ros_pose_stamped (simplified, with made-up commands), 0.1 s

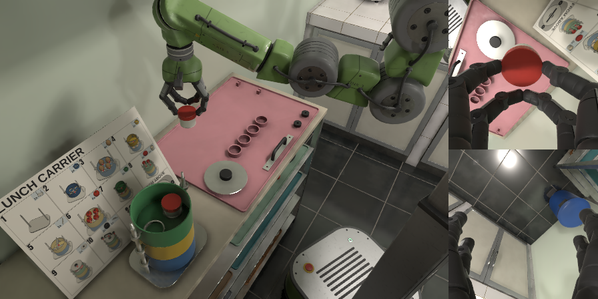R 410 -397 201, 0 0 -100, 42 91 0, 126, tips 18 -74 147, 18 74 147, -18 74 147, -18 -74 147. L 416 508 304, 0 -1 -100, 56 83 -1, 41, tips 18 27 146, 18 -31 147, -18 -5 140, -18 6 140. Base. Camera -222 790 859, 59 -37 -72, -53 -85 0
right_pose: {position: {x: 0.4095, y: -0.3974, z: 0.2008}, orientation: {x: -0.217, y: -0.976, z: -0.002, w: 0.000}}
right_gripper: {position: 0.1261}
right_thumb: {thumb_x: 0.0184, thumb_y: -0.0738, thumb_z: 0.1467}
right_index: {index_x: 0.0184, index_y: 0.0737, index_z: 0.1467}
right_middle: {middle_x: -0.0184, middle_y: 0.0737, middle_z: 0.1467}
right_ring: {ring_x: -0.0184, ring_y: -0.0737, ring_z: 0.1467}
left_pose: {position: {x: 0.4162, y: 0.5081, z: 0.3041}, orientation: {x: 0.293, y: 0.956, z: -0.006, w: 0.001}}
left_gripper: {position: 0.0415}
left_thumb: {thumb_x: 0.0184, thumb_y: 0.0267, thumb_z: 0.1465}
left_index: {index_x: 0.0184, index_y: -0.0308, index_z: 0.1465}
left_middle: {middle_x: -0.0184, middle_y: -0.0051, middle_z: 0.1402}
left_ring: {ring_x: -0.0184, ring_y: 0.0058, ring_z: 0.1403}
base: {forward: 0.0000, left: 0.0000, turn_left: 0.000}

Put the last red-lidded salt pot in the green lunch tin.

right_pose: {position: {x: 0.4095, y: -0.3976, z: 0.2008}, orientation: {x: -0.217, y: -0.976, z: -0.001, w: 0.000}}
right_index: {index_x: 0.0184, index_y: 0.0736, index_z: 0.1467}
right_middle: {middle_x: -0.0184, middle_y: 0.0736, middle_z: 0.1467}
right_ring: {ring_x: -0.0184, ring_y: -0.0736, ring_z: 0.1467}
left_pose: {position: {x: 0.3795, y: 0.5524, z: 0.3013}, orientation: {x: 0.350, y: 0.937, z: -0.001, w: -0.002}}
left_gripper: {position: 0.0263}
left_thumb: {thumb_x: 0.0184, thumb_y: 0.0016, thumb_z: 0.1384}
left_index: {index_x: 0.0184, index_y: 0.0072, index_z: 0.1324}
left_middle: {middle_x: -0.0184, middle_y: 0.0070, middle_z: 0.1328}
left_ring: {ring_x: -0.0184, ring_y: -0.0076, ring_z: 0.1334}
base: {forward: -0.0002, left: 0.0000, turn_left: 0.000}
